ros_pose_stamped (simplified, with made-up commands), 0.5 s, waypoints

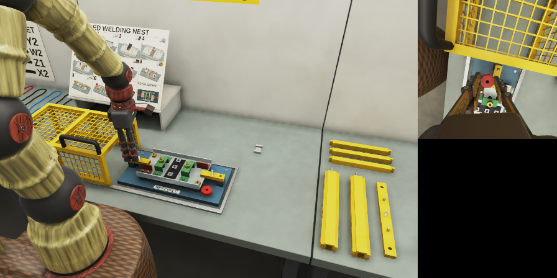R 385 11 926, 0 0 -100, 98 21 0, 32. Camera -364 -461 1603, 77 22 -60, 25 -97 -2
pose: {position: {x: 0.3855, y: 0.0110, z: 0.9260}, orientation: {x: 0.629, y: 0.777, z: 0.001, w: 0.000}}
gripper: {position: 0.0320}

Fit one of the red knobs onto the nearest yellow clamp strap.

pose: {position: {x: 0.4137, y: 0.0067, z: 0.9247}, orientation: {x: 0.467, y: 0.884, z: -0.001, w: 0.000}}
gripper: {position: 0.0240}
